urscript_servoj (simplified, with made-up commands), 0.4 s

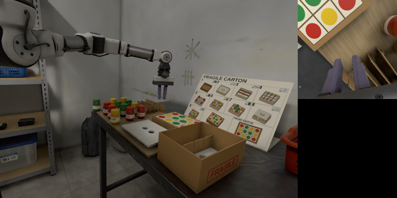R joints -43 100 102 71 76 82 88, 860 93 124, 0 0 -100, -91 41 0, 18. Torso joints 599. Base. Camera 300 -546 302, 58 79 -22, 81 -58 6
servoj([-0.7519, 1.7505, 1.7777, 1.2354, 1.3291, 1.4386, 1.5393])
rq_move(213)
set_torso([0.599])
set_base([0.000, 0.000, 0.0000])

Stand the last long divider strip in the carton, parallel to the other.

servoj([-0.6826, 1.6949, 1.8083, 0.8502, 1.3237, 1.4765, 1.5457])
